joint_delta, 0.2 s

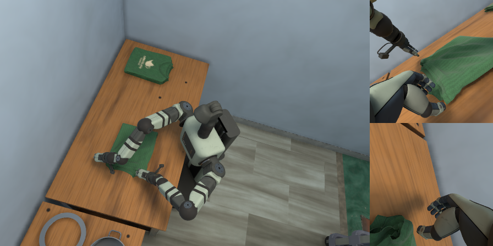R joints 113 -10 24 62 58 -20 -1, 619 -175 80, -22 -27 -94, 89 -46 -7, 38, tips 13 14 105, 18 64 105, 3 64 106, -11 64 102. L joints 114 32 54 125 23 13 -38, 405 3 77, -21 -26 -94, -78 62 0, 37, tips 13 -14 105, 18 -64 105, 3 -64 105, -10 -65 102. Torso joints 684. Base. Camera 615 451 1693, -33 -37 -87, -90 42 16

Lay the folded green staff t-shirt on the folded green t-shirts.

R558562550601473563551501t500500500i500500500m500500500r500500500 L559450515514564518558501t500500500i500500500m500500500r500501500 B500500500
